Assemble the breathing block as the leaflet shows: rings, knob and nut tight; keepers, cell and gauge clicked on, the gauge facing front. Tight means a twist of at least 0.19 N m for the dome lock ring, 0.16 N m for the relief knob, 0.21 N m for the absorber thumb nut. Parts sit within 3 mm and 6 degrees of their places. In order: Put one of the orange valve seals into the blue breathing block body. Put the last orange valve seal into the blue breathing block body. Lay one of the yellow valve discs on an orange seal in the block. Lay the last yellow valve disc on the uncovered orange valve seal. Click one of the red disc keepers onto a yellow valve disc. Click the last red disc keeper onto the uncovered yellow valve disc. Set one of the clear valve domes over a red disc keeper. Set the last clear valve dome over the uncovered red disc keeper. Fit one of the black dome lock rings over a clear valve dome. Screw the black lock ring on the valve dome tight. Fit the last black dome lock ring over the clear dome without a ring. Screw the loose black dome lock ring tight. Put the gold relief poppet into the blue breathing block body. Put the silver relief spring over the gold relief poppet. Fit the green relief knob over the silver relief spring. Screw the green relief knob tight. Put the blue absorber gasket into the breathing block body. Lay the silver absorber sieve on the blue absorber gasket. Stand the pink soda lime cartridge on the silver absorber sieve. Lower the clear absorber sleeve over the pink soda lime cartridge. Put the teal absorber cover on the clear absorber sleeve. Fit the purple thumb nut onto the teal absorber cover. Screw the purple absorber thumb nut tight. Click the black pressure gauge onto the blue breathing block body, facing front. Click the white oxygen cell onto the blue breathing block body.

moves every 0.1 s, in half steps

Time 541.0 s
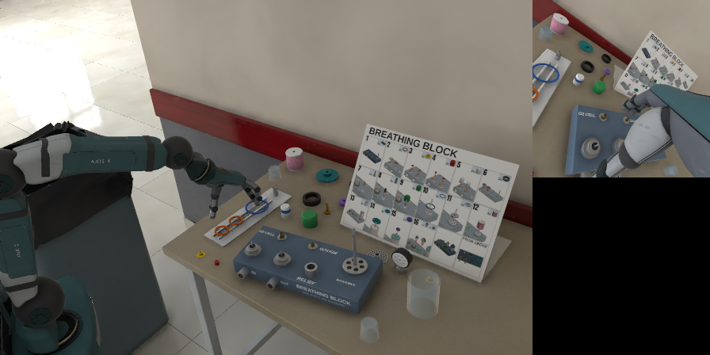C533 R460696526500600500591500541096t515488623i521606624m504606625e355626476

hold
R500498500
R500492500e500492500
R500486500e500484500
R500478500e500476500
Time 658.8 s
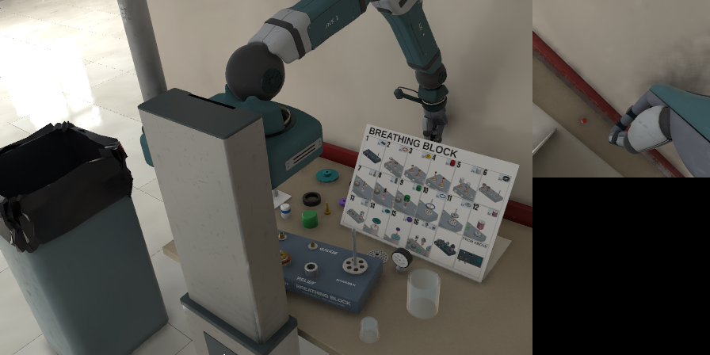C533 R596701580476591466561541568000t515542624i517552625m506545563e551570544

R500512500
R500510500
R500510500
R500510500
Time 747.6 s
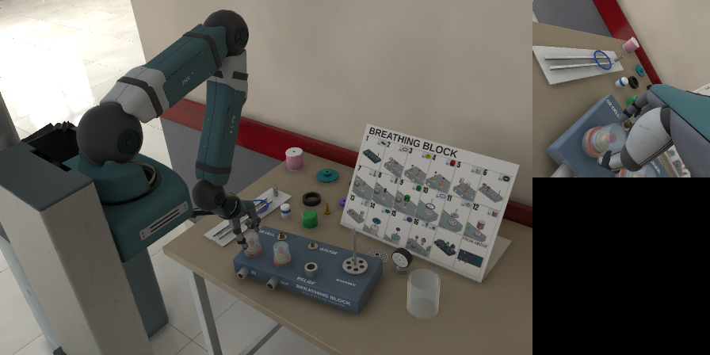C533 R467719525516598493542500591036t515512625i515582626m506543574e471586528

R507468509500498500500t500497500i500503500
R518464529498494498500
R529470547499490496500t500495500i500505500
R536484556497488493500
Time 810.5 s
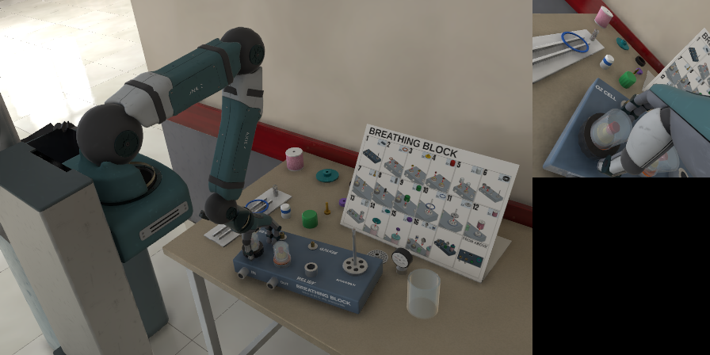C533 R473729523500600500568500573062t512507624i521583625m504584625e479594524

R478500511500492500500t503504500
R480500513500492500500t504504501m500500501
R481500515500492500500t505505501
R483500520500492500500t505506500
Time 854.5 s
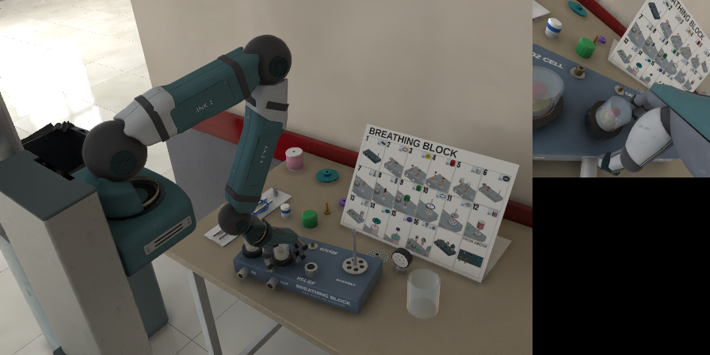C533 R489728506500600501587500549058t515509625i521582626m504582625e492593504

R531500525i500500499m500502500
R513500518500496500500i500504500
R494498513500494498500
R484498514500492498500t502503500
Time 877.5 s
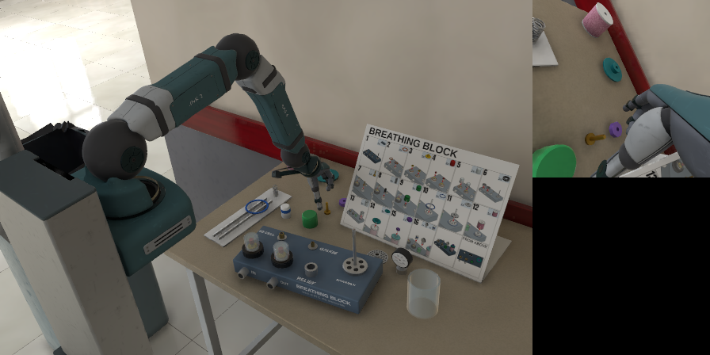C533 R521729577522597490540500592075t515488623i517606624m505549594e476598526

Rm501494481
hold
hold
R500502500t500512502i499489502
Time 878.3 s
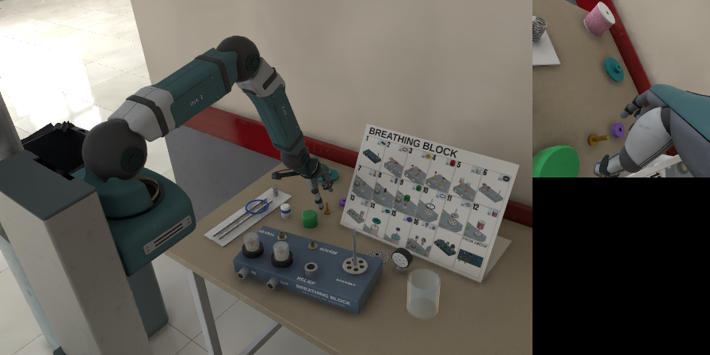C533 R521731577522597490540500592050t515502625i515591626m506543575e476599526

R498520500t500510500i500489500
R498520500t500510500i500489500
R500518500t500509500i500489500
R498516500t500509500i500488500
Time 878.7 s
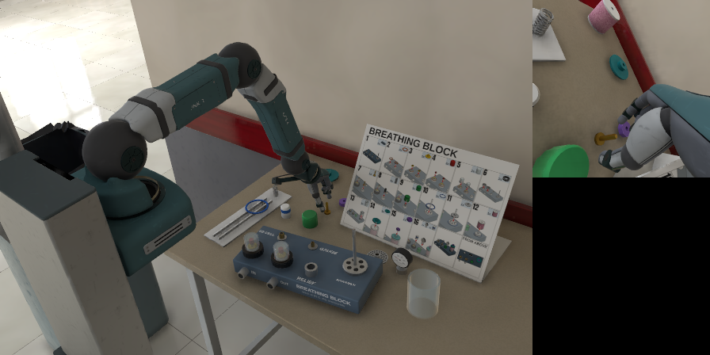C533 R520736577522597490540500592030t515515625i515576626m506543575e476603526

R500512500t500508500i500487500
R500506500t500509500i500494500
Rt500510499i500494499
Rt500503499i500495499m500500499
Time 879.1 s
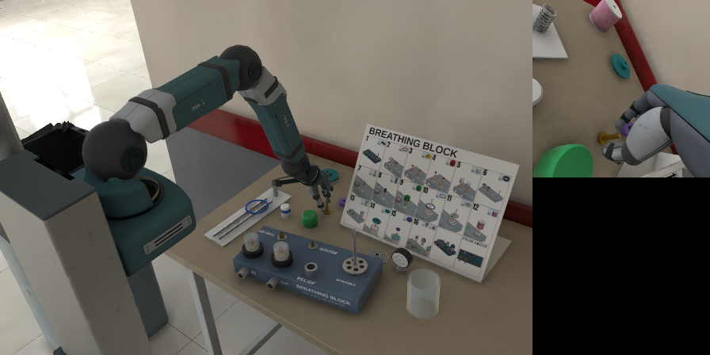C533 R520737577522597490540500592014t515525625i515566625m506543575e476605527

R500500500t501505498i501490498m500500497
Rt500499500i500499500m500501500
Rt500504499i500498499m500500499
Rt500500501i500501501m500500502
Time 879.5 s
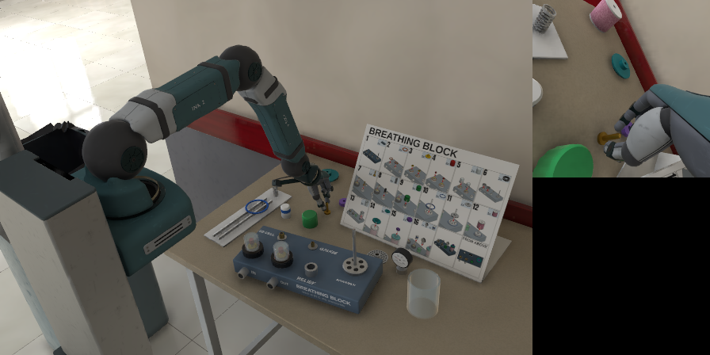C533 R520737577522597490540500592010t515527624i516562624m506544573e476605527

R502500500t500503501
R504500503t500502501i500498501
Rt500505500i500496500
Rt500506500i500495500
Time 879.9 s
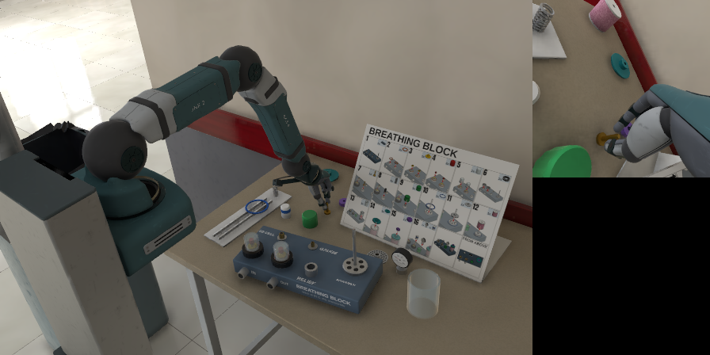C533 R521737577522597490540500592005t515531624i516559625m506543574e476605527

Rt500505500i501495500
Rt500505500i501495500
Rt500505500i501495500
Rt499505500i500495500
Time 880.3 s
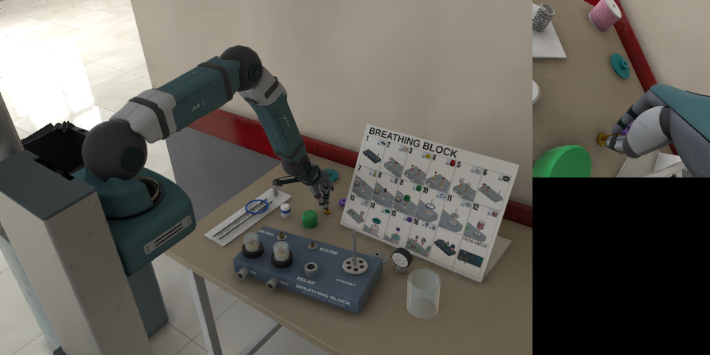C533 R521737577522597490540500592000t515535625i517555626m506543574e476605527

Rt500503499i500496499m500500499
Rt501506497i501493497m500500497
hold
Rt501510497i501492497m500500497
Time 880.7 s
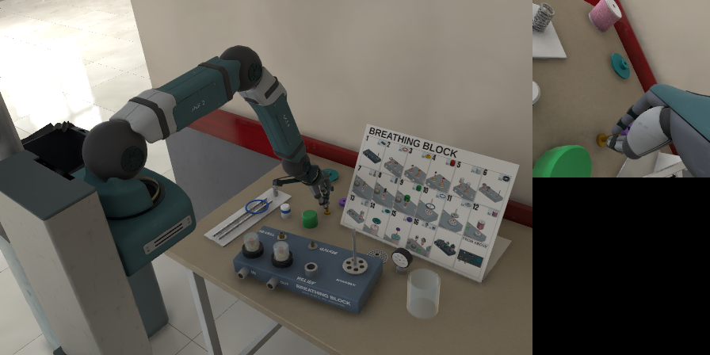C533 R521737577522597490540500592000t515536624i517554625m506543572e476605527

Ri501492498m500500497
Rt501509498m500500497
hold
R502498500t501508498m500500497
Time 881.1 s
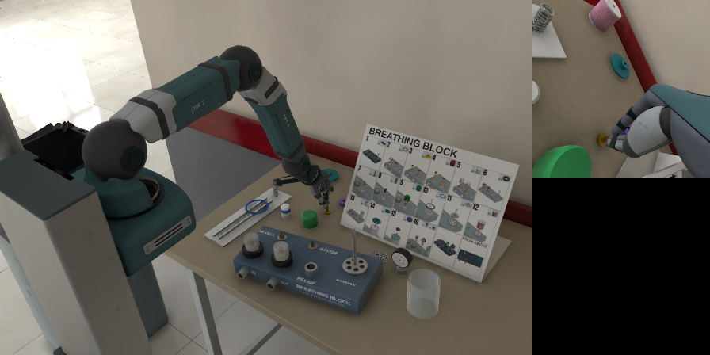C533 R521737577522597490540500592000t515536624i516554626m506543569e476605527

R502496500
R500492500
R500488500m500501498
R500478500
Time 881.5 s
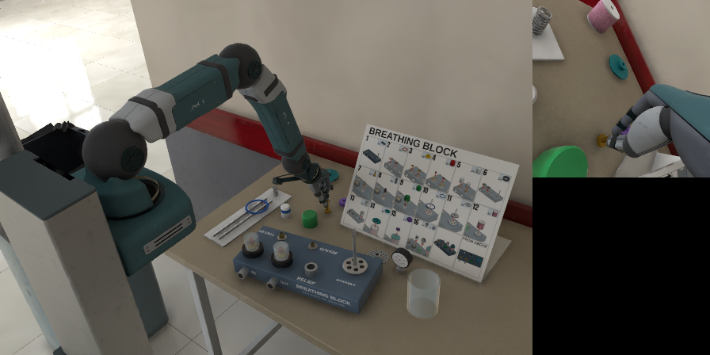C533 R521735577522597490540500592000t515536624i516554626m506544566e476604526

R499468496
R498452488
R497440479500502500500
R491446464500504500500
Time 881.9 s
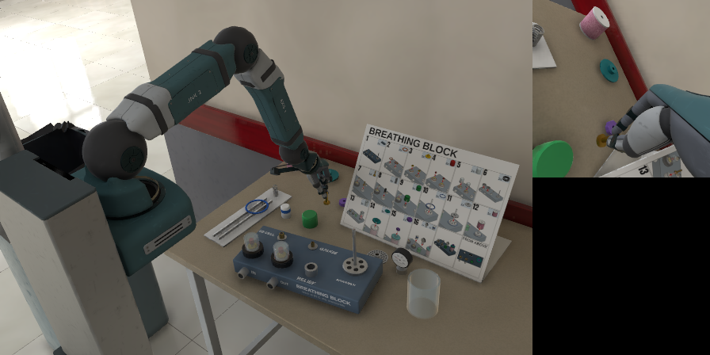C533 R520726575522597490541500591000t515536624i516554626m506544565e476594525

R488460448500506500500
R486474435500506500500
R487482429498508500500
R487488429498508502500
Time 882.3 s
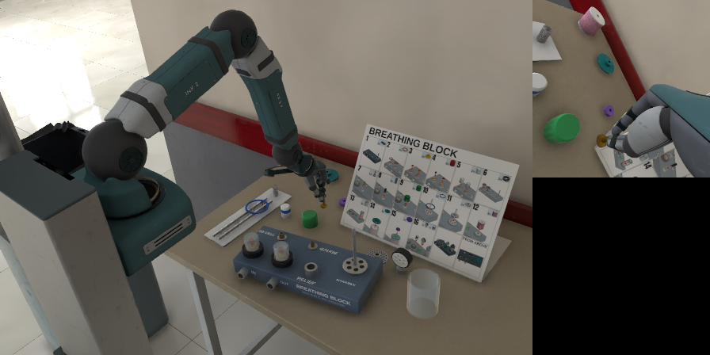C533 R517719560522597489545500589000t515536624i516554626m506544565e476584520

R487490429500508502500
R487490429500510500500t501507498m500500499
R487490429500510500500t501505499i501494498m501500500
R487490429500510500500m500500501
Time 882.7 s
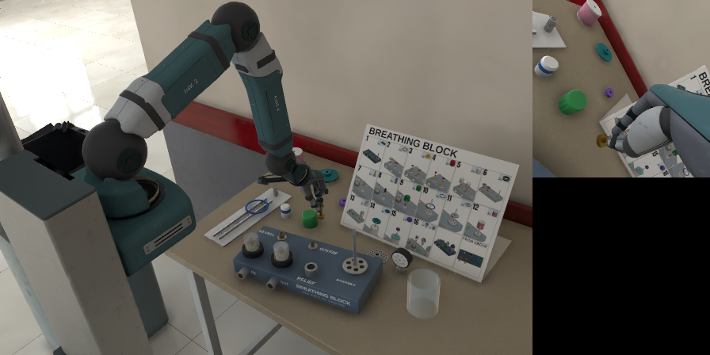C533 R514716546521597488552500586000t515536625i516553626m507544565e479579515

R485492427498510500500m500500502
R487490429498510500500
R487490429500512502500
R487490429500512502500
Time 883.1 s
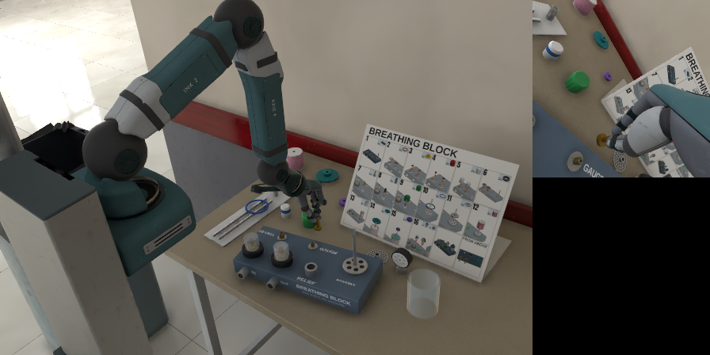C533 R511714531519597486559500581000t515536625i516553626m506544567e481575509

R487492427500512500500
R485494427500514500500m500499501
R485496427500514500500
R483498427498514500500
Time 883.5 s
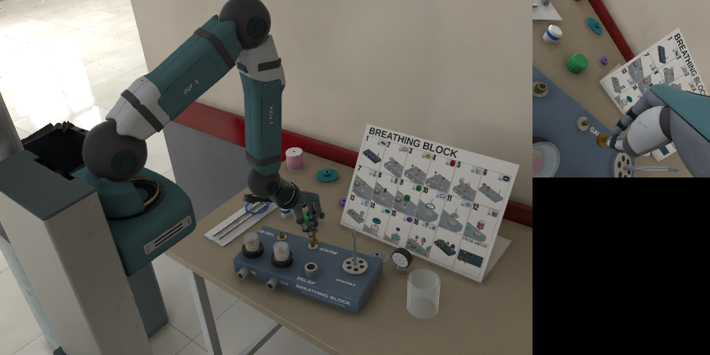C533 R508713517518597485565500576000t515536625i516553626m506544567e484573502

R483502429498514500500
R486506435500514500500
R487510443500512500500
R490514460500508500500
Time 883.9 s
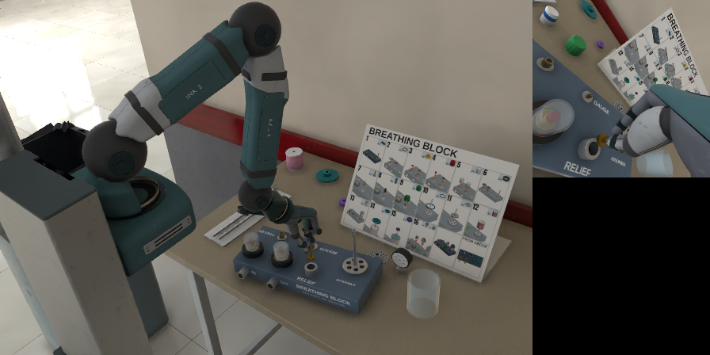C533 R504715503516597483573500568000t515536625i516553626m506543568e489575496

R495518479500504500500
R499514492
hold
R502500498500500500500
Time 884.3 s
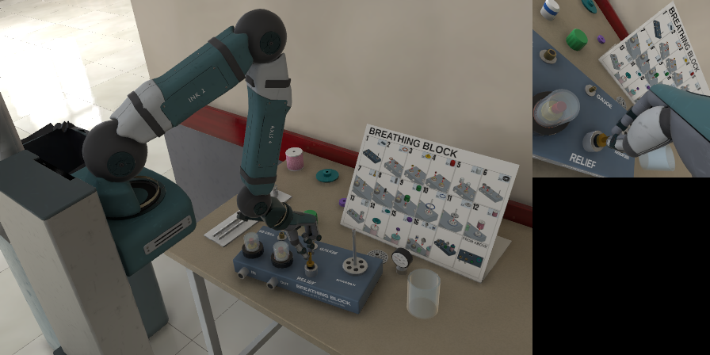C533 R504717501516597482574500567000t515536625i516553626m506543568e491578495

hold
hold
hold
R500500500
R500502500
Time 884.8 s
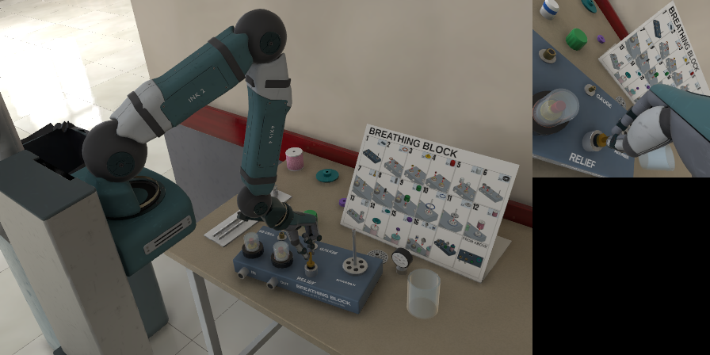C533 R504717501516597482574500567000t515536625i516553626m506543568e491578495

R500504502
R500506502
R500506500
R500506500
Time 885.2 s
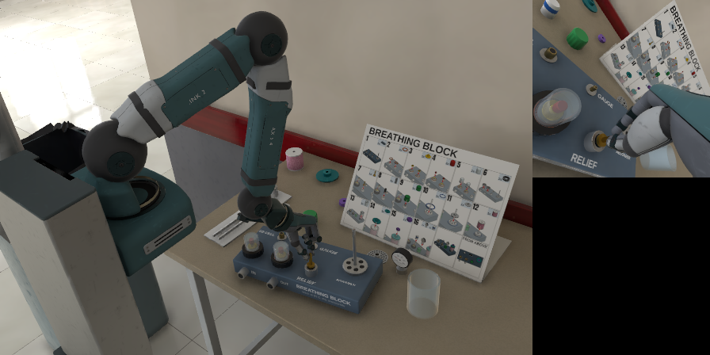C533 R504718501516597482574500567000t515536625i516553626m506543568e492579495

hold
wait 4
R500502500
R500504500
R500506498
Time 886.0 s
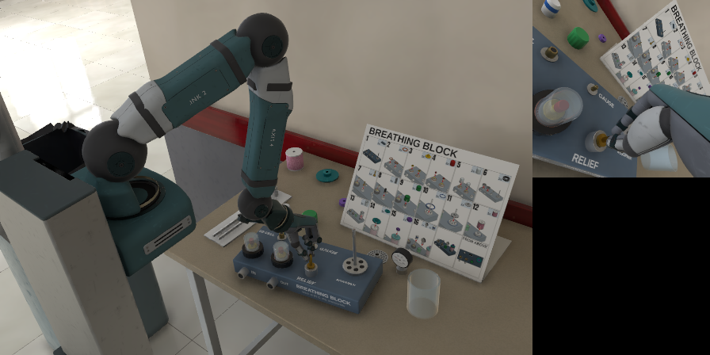C533 R504719501516597482574500567000t515536625i516553626m506543568e492580495

R502506498
R500506500
R500510500
R500512500
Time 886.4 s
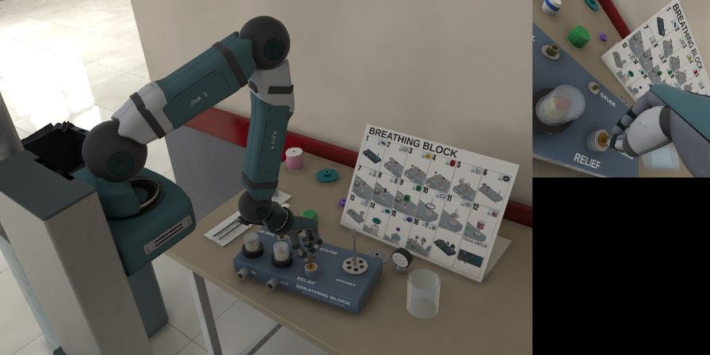C533 R504721501516597482574500567000t515536625i516553626m506543568e493582496

R500512500
R500510500
R500510500
R500510500
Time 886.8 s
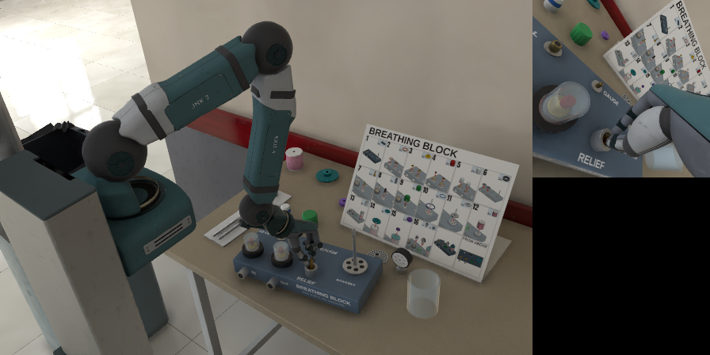C533 R504723501516597482574500567000t515536625i516553626m506543568e494585496

R500510500
R500506500
hold
Rt500504499
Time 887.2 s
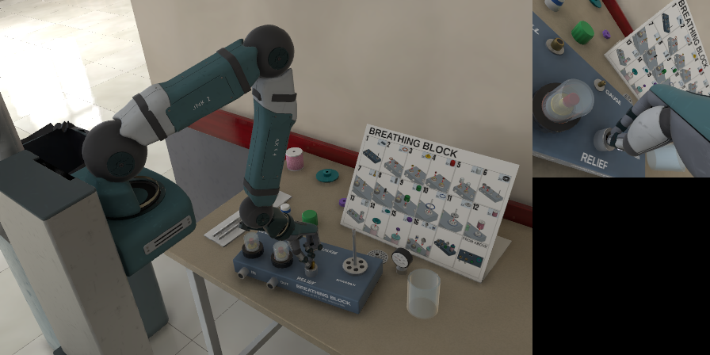C533 R504724501516597482574500567000t516538624i517551625m506543568e494586496

hold
hold
Rt500503499i500498499m500500501
R498500502t500500499i500502500m500500503
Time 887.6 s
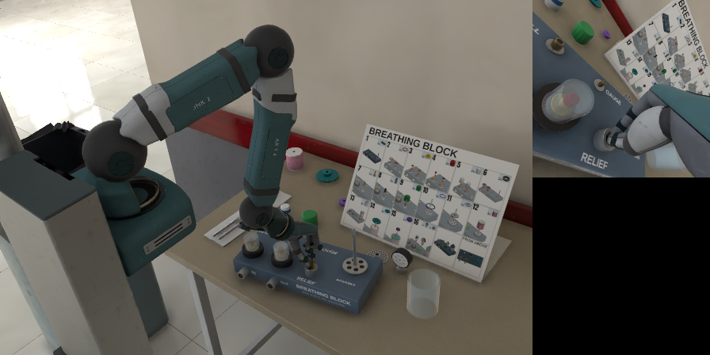C533 R504724501516597482574500567000t515539624i517551625m506543568e494586496

R497496504t500492500i499512501m500500505
R497492504500498500500t500495500i499509500m500500506
R495482503t500488500i499515500
R495474505500498500500t500491500i499510500
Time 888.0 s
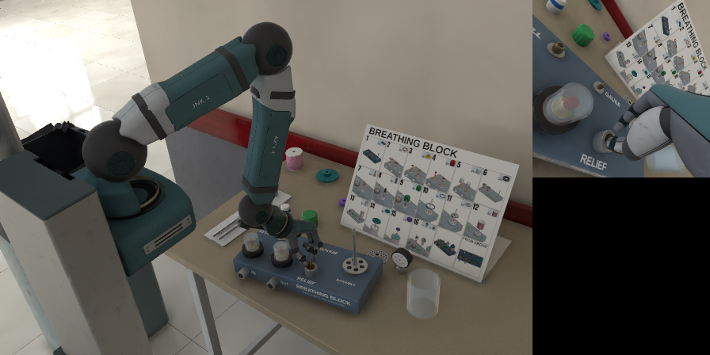C533 R504723502516597482573500568003t515534624i516559625m506543573e493584497

R493468505500498500500
R495468505500498500500
R495480503
hold
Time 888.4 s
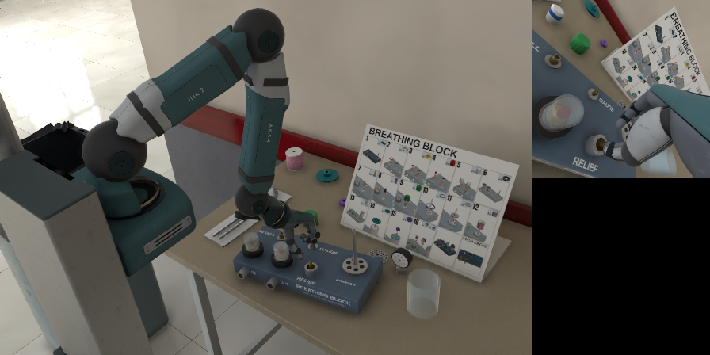C533 R503717503517597483572500569015t515526624i515568625m507543575e490578497

hold
hold
R500494516500496500500
R501486533500490500500t500499500i500501500
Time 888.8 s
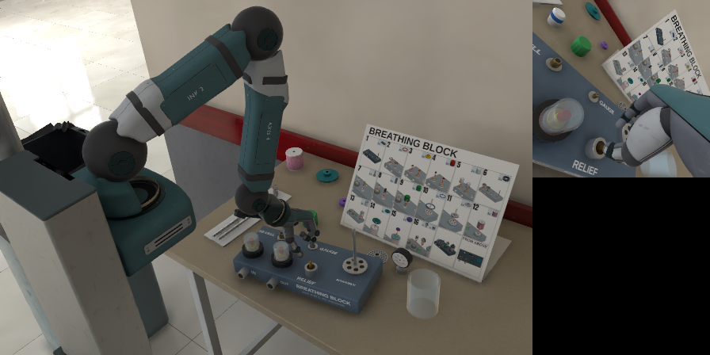C533 R503716505517597483571500571015t515525624i515568625m507543575e490577497

R500482553500486500500
R496482566500482500500
R492486576500480500500
R488494579500480500500
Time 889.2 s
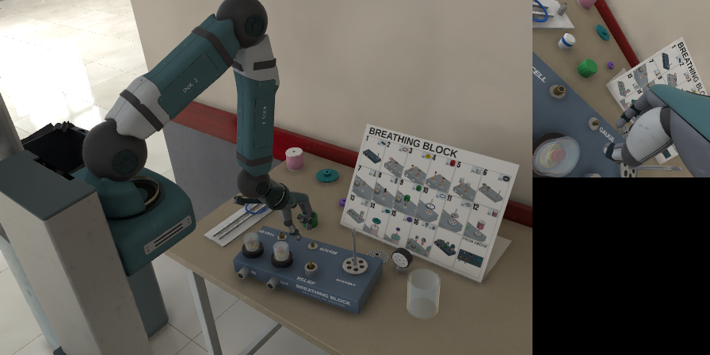C533 R502713517519597485562500578016t515525624i515569625m507543575e483573504

R484500578500480500500
R482504578500480500500
R482508578500480500500
R480508578500482500500i500501500
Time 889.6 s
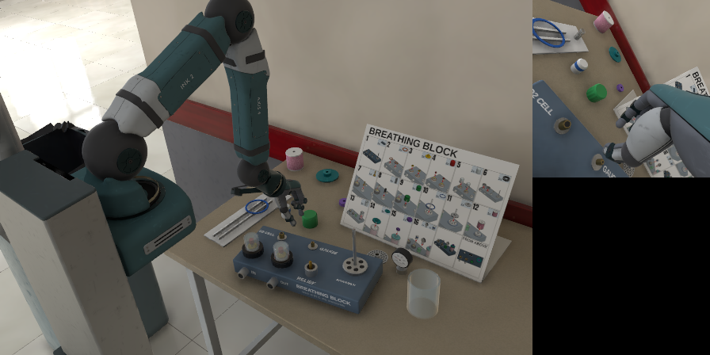C533 R498714535521597488548500588016t515525624i515569625m507543575e476573513

R480508578502482500500
R482508578502484500500
R482508578500484500500
R480508576500484500500
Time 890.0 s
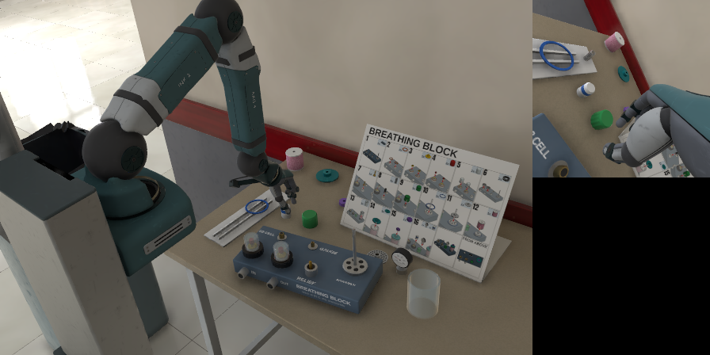C533 R494716552522597491537500593017t515525624i515570625m507543575e470576521

R480508576500486500500
R480508576500486500500t500499500
R480508576500486500500
R480508576502486500500
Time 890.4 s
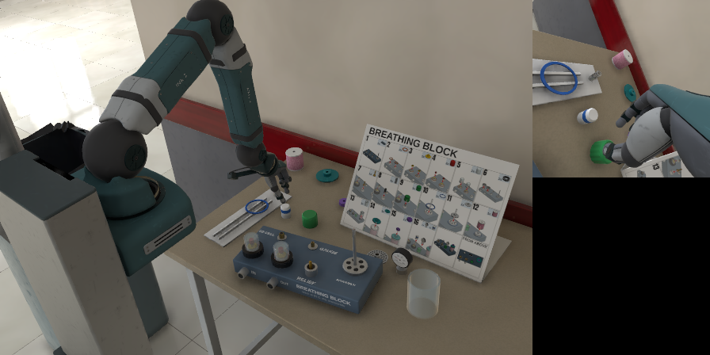C533 R491717565523597492528501596017t515524624i515570625m507543575e465579527

R480508578502488500500
R480508576502488500500
R482508576500488500500
R482512576500488500500
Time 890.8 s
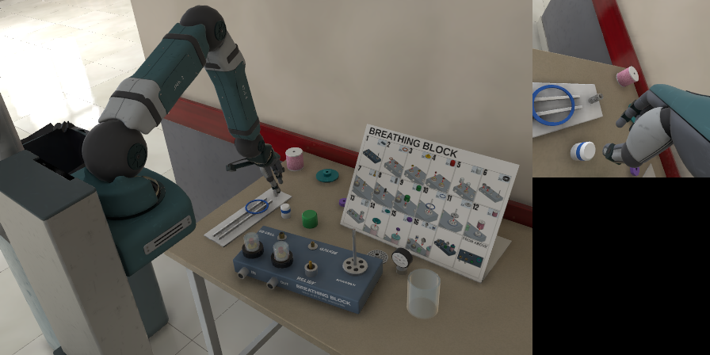C533 R487719582524597495520501598018t515524624i515570625m507543575e460583532

R482516576502490500500
R484522574502492500500
R487530571502492500500
R488538563500492500500
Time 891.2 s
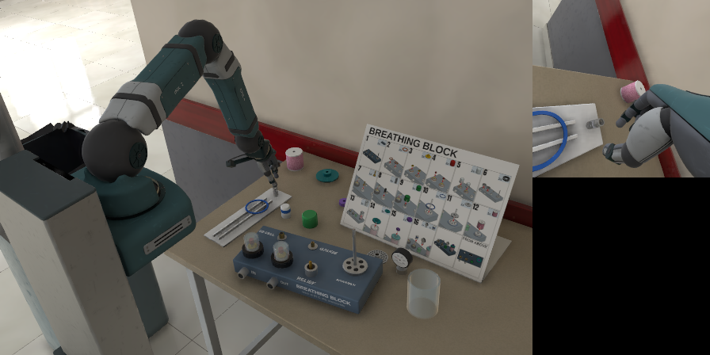C533 R483725599524597497512500599018t515524624i515570625m507543575e456592537

R493544547
R497546530502498500500
R498540514
R497528506
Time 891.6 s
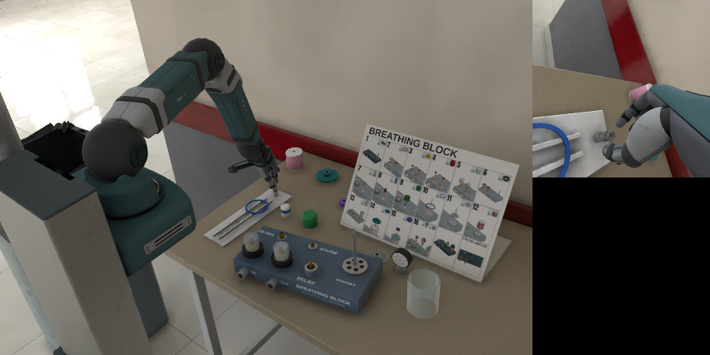C533 R483734605524597497511501599018t515524624i515570625m507543575e455603540

R498516502
hold
hold
hold
R499500496t500504500i500496500
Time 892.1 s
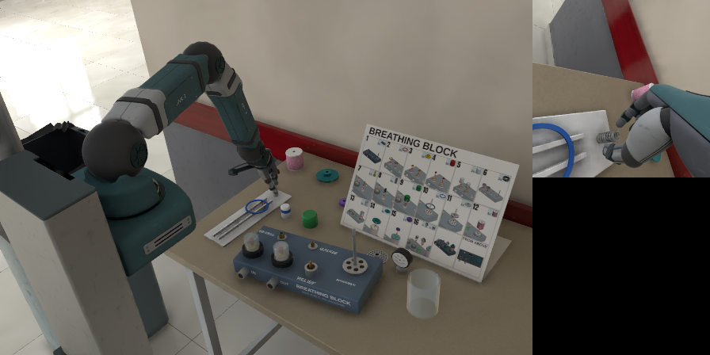C533 R483735605524597497511500599018t515524624i515570625m507543575e455605540

R497500495i500495500
Ri500495500
Rt500503501i500495500
Rt500503501i500495500
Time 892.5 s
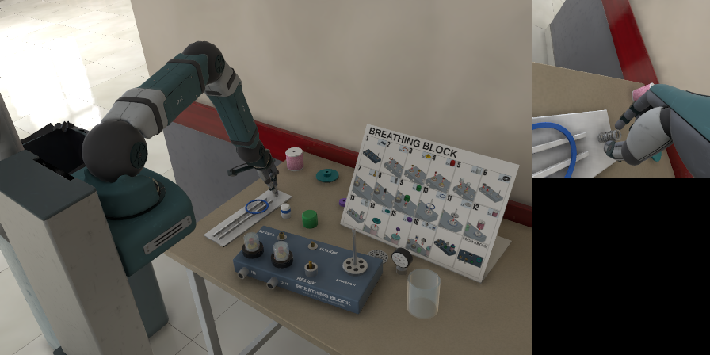C533 R482735604524597497511500599012t515527624i516565626m507543575e455605540

Rt500504500i500494500
Rt500506500i500494500
Rt500506500i501494500
Rt500501499i501498499
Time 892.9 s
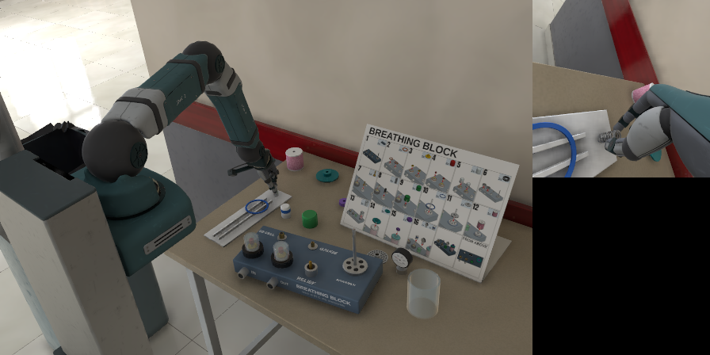C533 R482735604524597497511500599005t515531625i516560626m507543575e455605540

Rt500504498i501494498m500500498
Rt501506497i501493497m500500497
hold
Rm500500497
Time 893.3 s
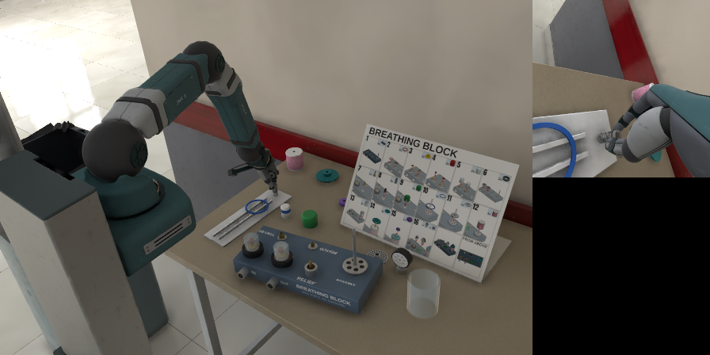C533 R482735604524597497511500599004t516532624i516558625m507544572e455605540

Rm500500497
Rm500500497
hold
Rt500506499m500500497
R500498498
